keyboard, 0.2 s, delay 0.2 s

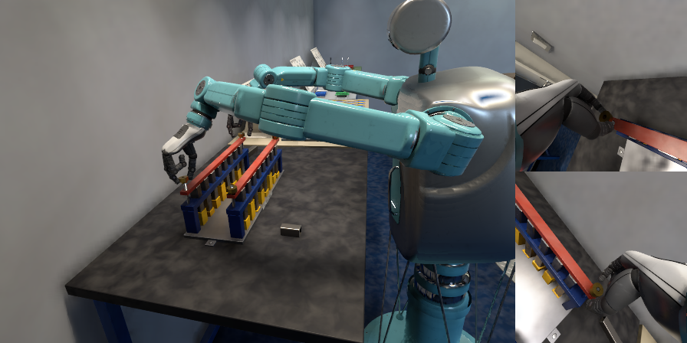R -91 343 1175, 0 100 0, -100 0 5, 28, tips 15 17 125, 16 76 126, 6 44 74. L -219 328 770, 0 100 -1, 82 1 57, 10, tips 16 -29 124, 16 -63 125, 7 -45 63. Base. Camera 502, -3 39 92, 100 8 0

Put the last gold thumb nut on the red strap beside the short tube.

R> x1 L> d2 f1 w1 x10
